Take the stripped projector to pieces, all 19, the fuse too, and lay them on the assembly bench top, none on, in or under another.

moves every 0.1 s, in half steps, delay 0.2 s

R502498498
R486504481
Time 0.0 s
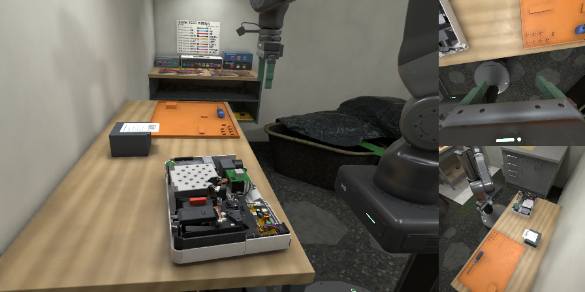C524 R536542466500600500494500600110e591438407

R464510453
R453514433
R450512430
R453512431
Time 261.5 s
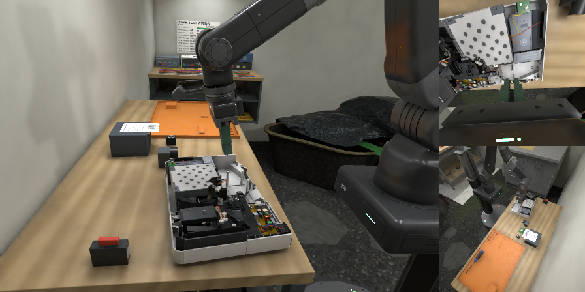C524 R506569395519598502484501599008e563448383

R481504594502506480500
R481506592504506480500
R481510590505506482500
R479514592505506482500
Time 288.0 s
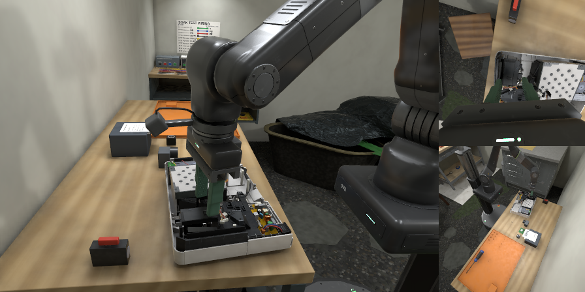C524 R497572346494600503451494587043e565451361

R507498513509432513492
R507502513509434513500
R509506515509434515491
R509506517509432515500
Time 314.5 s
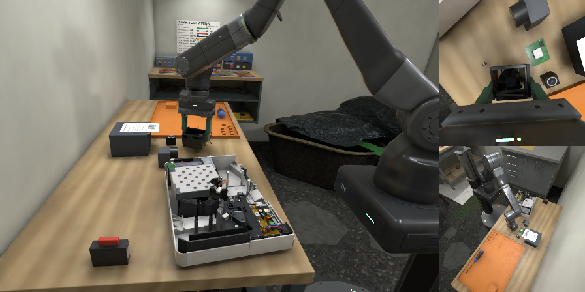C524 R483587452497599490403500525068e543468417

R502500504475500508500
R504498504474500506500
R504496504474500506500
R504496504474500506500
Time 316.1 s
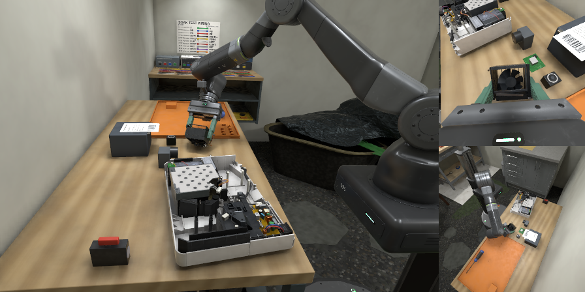C524 R484587455481567428403500525068e544485445

R502498500482500505500
R504500500484500505500
R502500502486500503500
R502500502488500503500
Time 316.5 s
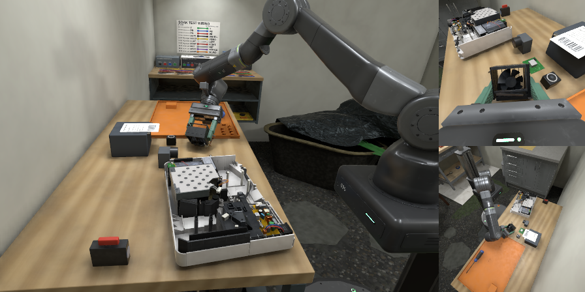C524 R484587456479556420403500525068e543491450

R502500502492500503500
R504502500496500500500
R502502498
hold
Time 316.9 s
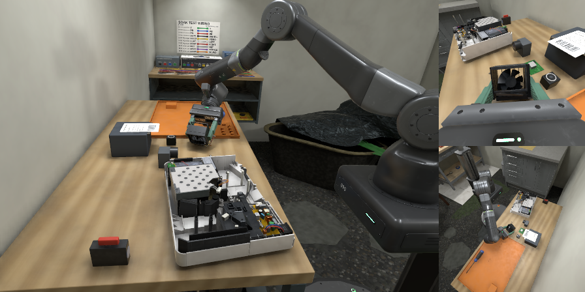C524 R484587457478548415403500525068e543495453

hold
hold
R506496496494500502500
R507492491488500503500
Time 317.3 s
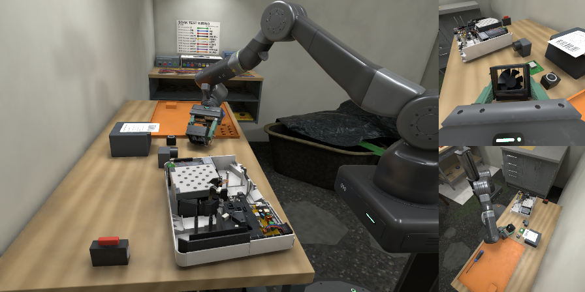C524 R484587457478548415403500525068e543496453

R503492482490500503500
R496494470
R496498468
R500498480
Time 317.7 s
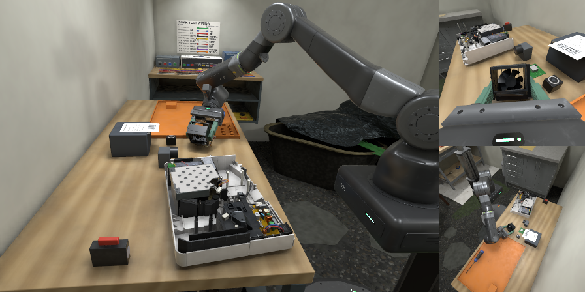C524 R484586454477542412403500525068e543496454

R512496523
R518496555
R507498513
R490498451
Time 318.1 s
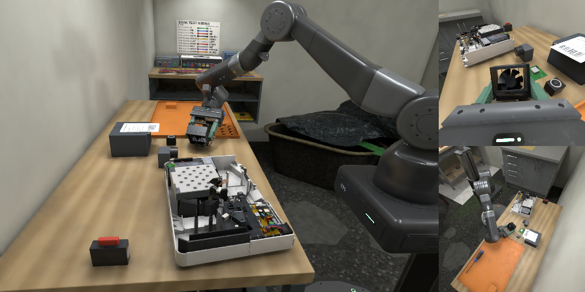C524 R485586455477542412403500525068e543496453

R488498447
hold
hold
hold
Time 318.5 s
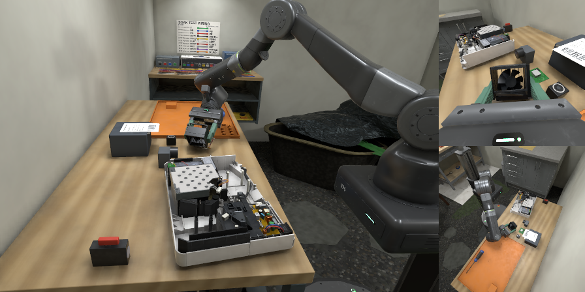C524 R484586450477542412403500525068e542494452

R502498496
R502496496508500497500
R504492498522498494500
R508488497532494494500
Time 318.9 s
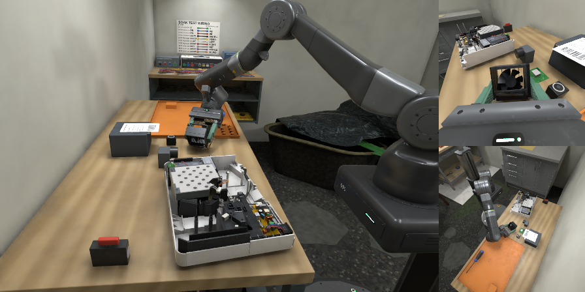C524 R484586450477543412403500525068e543495452

R512488499531492492500
R514490501529488492500
R516494503530486494500
R518494505530484496500
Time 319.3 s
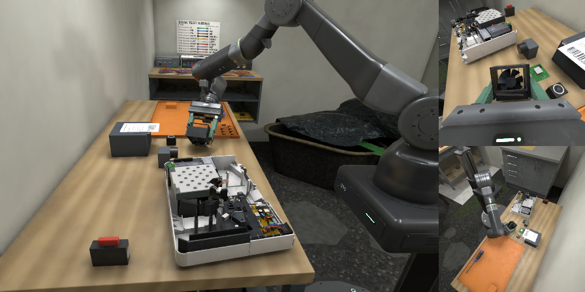C524 R485584450484562423402500521068e543486445

R522494504530484498500
R523494506528482498500
R522494504528480498500
R523496506528480498500
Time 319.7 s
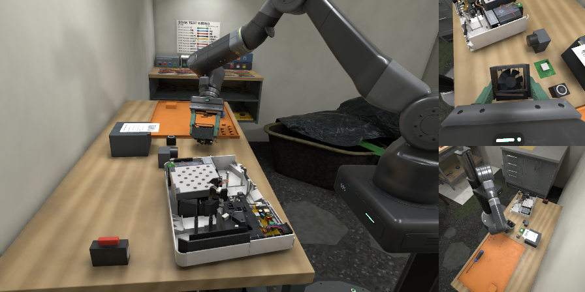C524 R489583451493576435401500510068e544478438

R525498506528482500500
R527500508526482502500
R529502508526480502500
R529502508528480502500
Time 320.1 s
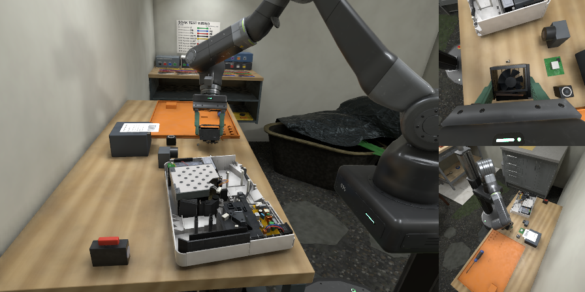C524 R494583453503589454400500494068e546472432

R527500508528480504500
R527500508527480506500
R529500508527482506500
R527500506529484508500
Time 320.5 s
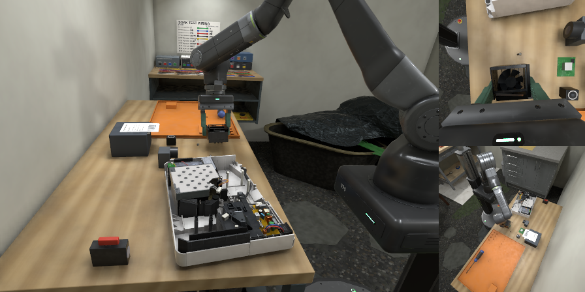C524 R500584456506596474402500479068e549466426

R526502502529484508500
R524504502529486510500
R520506502529488510500
R518506503531492512500
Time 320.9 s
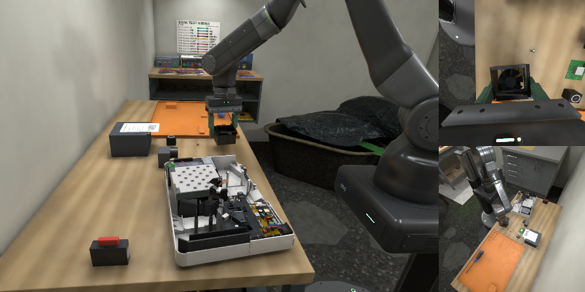C524 R505585457502600495406500466068e553460419

R514506501531494512500
R510502497523496510500
R504500498510498505500
hold
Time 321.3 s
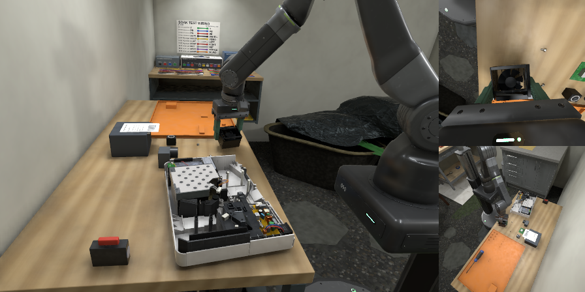C524 R508586458494599515408500461068e556455414

hold
R504498498
R504500498
R502502498
R502504498
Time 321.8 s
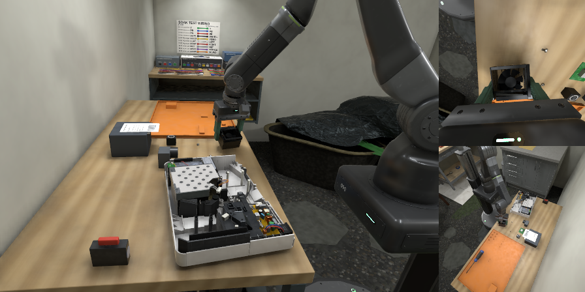C524 R509587458492598519408500460068e556455413

R502504498
R504504498
hold
R502498500
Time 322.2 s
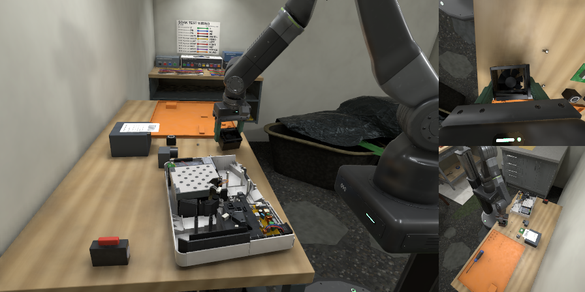C524 R509588458492598519408500460068e555456413

hold
hold
hold
hold
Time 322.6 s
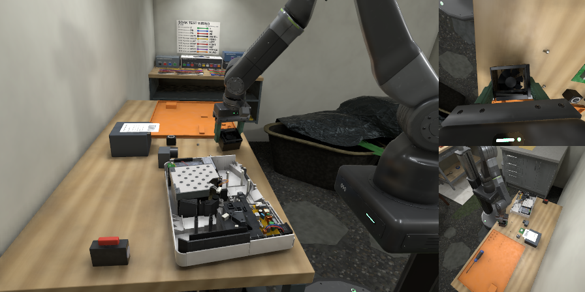C524 R509588458492598519408500460068e555456413

R502500498
hold
hold
hold
